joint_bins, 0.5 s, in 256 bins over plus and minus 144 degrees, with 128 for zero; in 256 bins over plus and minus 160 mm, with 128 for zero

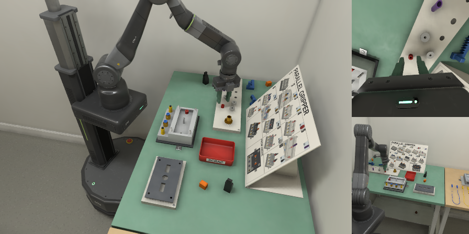R joints -24 41 80 0 59 70, 569 152 60, -1 -1 -100, 72 70 -1, 34. Torso joints 430. Base. Camera 773 -735 774, -33 65 -68, 89 45 -1

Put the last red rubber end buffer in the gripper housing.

128 129 128 128 127 128 78 128 128 128 128
